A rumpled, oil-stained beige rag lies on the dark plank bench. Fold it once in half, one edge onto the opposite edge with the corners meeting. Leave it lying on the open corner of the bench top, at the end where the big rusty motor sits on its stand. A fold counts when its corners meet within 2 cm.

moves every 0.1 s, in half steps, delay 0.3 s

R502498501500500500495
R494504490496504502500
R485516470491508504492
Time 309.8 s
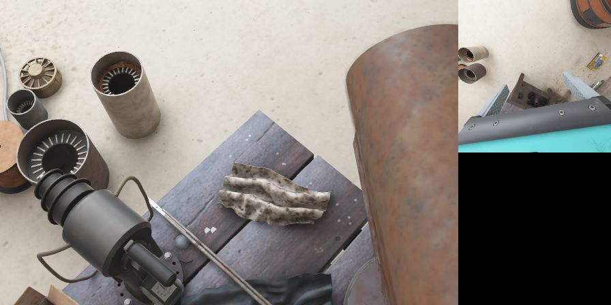C564 R551678442500600500600500499110

R470530445484514507500
R460542427479520508491
R450548412473524510500
R447552406471528510491
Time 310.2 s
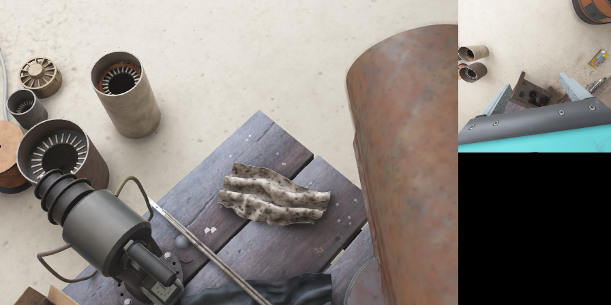C564 R549680438498600496600502495097

R444554402470528512500
R445554400470528512491
R444552402471528513500
R443552401470528512491
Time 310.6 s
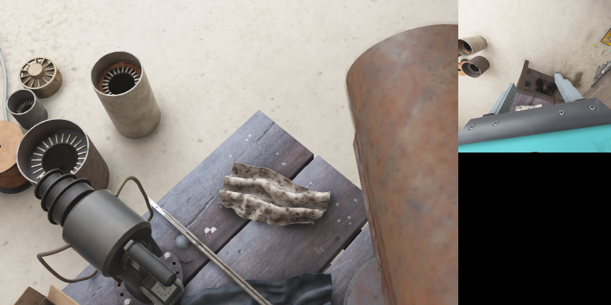C564 R540689422491598482598505480079

R442552402468528514500
R443554401468528514492
R443552401468528514500
R442552402470528512491
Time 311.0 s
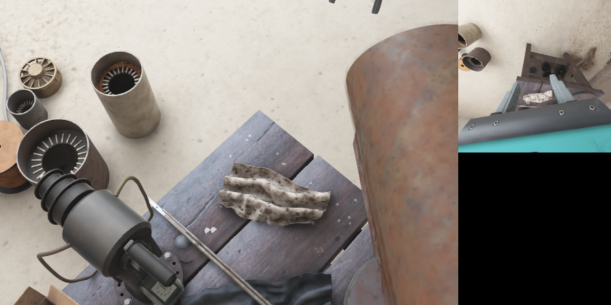C564 R530699405481593468593507463061

R442550402470528512500
R442550402471528513491
R443550403471528513500
R443548403473526514500
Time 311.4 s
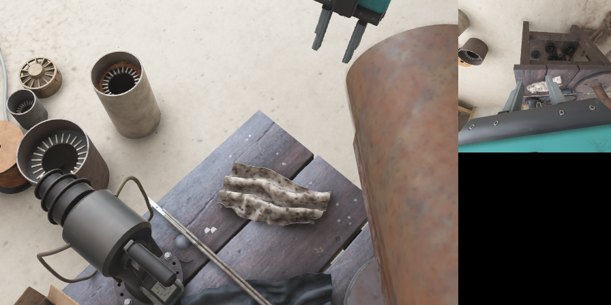C564 R520709388468584457585505448044

R445544400478520510500
R446540398484514507500
R450536396
R453532395495504504500
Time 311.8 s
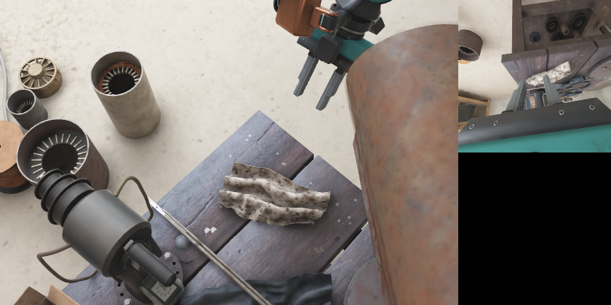C564 R510717372456575450576501435035

R456526402
R461522409
R466518424
R474514438
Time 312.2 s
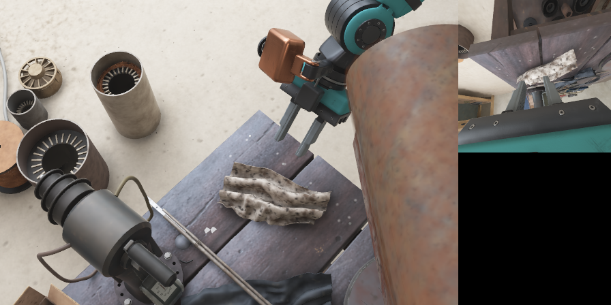C564 R502724354453573449574500432035

R483508458
R493502477
hold
R500496500
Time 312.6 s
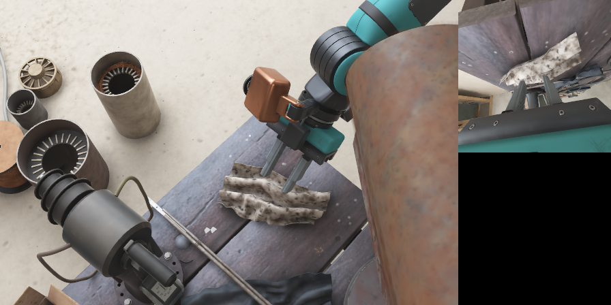C564 R497728342453572449574500432035

hold
hold
hold
hold
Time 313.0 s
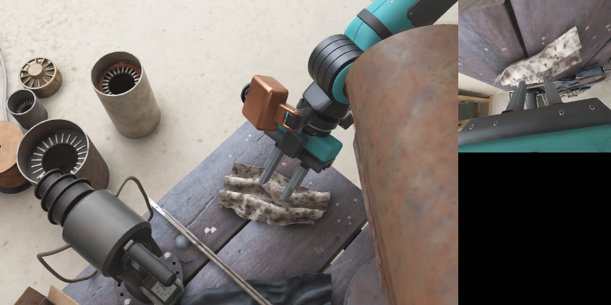C564 R496728341453572449573500432035

R501494503
R502492504
hold
hold
R502494501
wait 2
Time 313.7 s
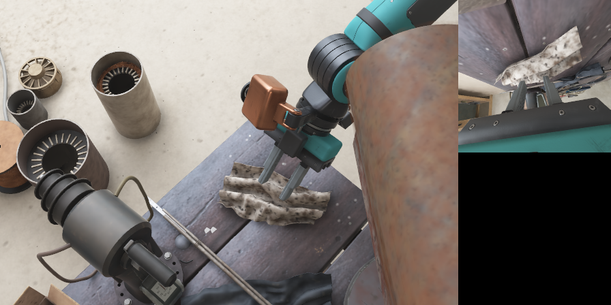C564 R496727341453572449573500432035

R500514493
R498532485500498500500
R498546480
R497544482
R500526488
hold
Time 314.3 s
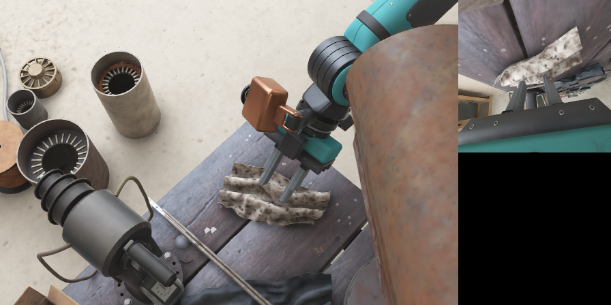C564 R496731340453572449574500433035

hold
hold
hold
R502498501
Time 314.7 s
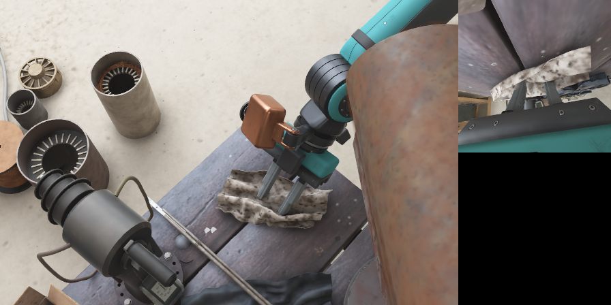C564 R495735338453572449574500433035

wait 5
R502500501498498499500
R499498506498488499500
R497498512500474500500
R494498518500464500500
R493498519500460500500
R494498518498460499500
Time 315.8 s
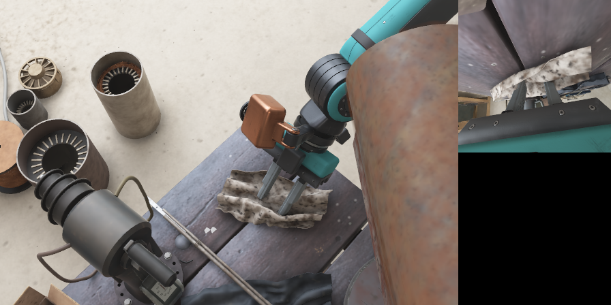C564 R495736338455572447576500435035

R496498519498460499500
R495498520500460500500
R495498520500460500500
R495498520500460500500
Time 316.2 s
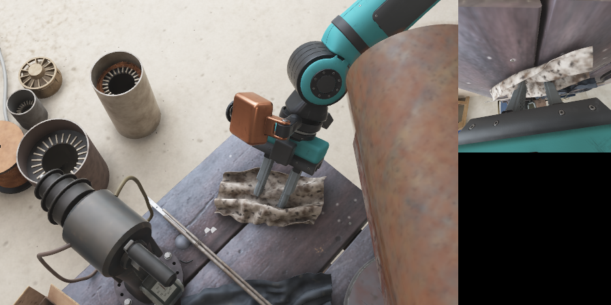C564 R494736341468572438589500454035

R495500520498464499500
R496500514498474499500
hold
R502500504500494500500
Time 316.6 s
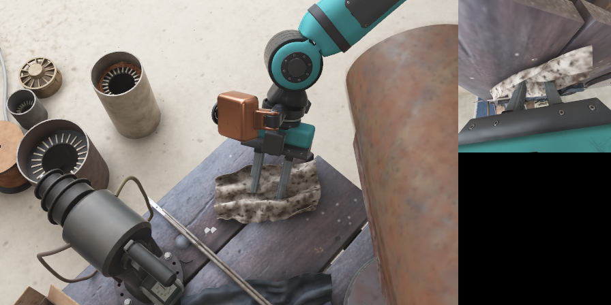C564 R493736344482572433597500475035

hold
hold
R501500503
R501484503
